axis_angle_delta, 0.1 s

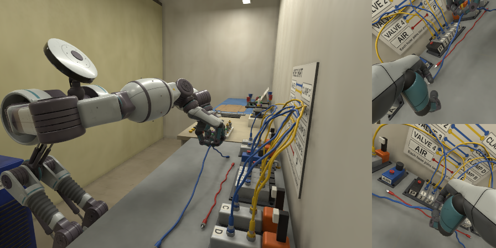R 849 -24 139, 5 0 -100, 100 -6 5, 0, tips 24 48 134, 28 67 136, 9 56 79. L 809 242 71, -1 0 -100, -90 43 1, 13, tips 24 -35 133, 26 -81 135, 9 -54 93. Base. Camera 1027 -892 433, -30 93 -22, 95 32 1

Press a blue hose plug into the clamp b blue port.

right position: -1.1 0.0 4.5; rotation: -0.15 0.17 0.98 1.6; thumb: 0.1 0.7 -0.4; index: 0.1 -0.9 -0.5; middle: 0.0 -0.1 0.0
left position: 0.0 -0.3 0.0; gripper: 1.3; thumb: 0.0 0.0 -0.1; index: 0.0 -0.1 0.0; middle: 0.0 0.0 0.0
base: 0.0 0.0 0.0
